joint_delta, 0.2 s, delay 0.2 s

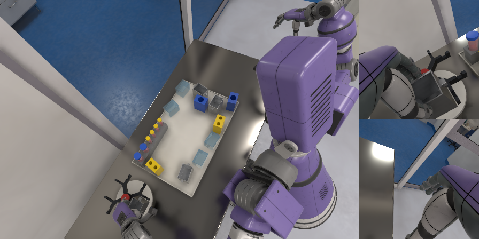R joints 6 65 65 115 71 -106 12, 323 -517 283, 0 0 -100, 96 -27 0, 96, tips 15 -12 123, 21 106 124, 4 106 125, -12 107 122. L joints 144 115 -106 117 80 -71 18, 355 487 193, 3 -11 -99, -98 -22 0, 44, tips 15 -17 124, 24 -76 125, 6 -76 125, -10 -43 56. Torso joints 466. Base. Camera 150 319 1030, 34 -25 -91, -76 -64 -11

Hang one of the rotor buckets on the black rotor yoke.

Rt500500500m500500500r500500500 L487493498527462499525485t502471492i499516497m499515496r500500500 B500500500
